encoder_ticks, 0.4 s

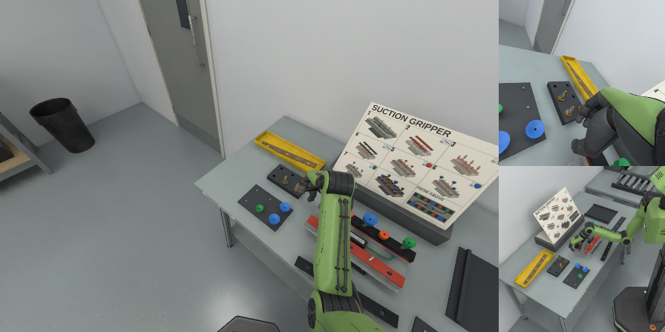R joints 19 -3 100 -82 -5, 571 -128 989, 0 0 -100, 100 9 0, 28, tips 15 25 124, 24 68 125, 6 69 125, -10 41 66. Torso joints 844. Base. Camera 128 13 1598, 66 11 -74, 17 -99 0
2259,2012,3185,1118,1987,28,15,25,124,24,68,125,6,69,125,-10,41,66,844,0,0,2048

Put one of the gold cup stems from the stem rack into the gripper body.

2346,1999,2989,1229,1971,22,15,31,123,24,65,124,6,65,124,-10,41,65,844,0,0,2048
